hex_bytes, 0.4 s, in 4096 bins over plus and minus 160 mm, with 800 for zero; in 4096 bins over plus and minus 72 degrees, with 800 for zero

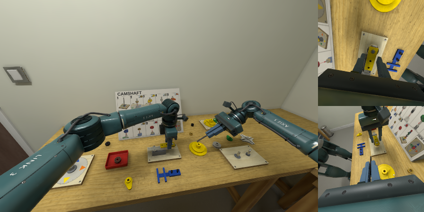R 237 347 382, -81 58 -13, -15 1 99, 4. L 48 418 393, 0 100 -1, 16 -1 -99, 34. Base. Camera 1311, 0 46 89, 100 0 0

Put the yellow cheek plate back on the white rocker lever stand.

800800800800800800FEE7FE8067D5800800800B02800800800
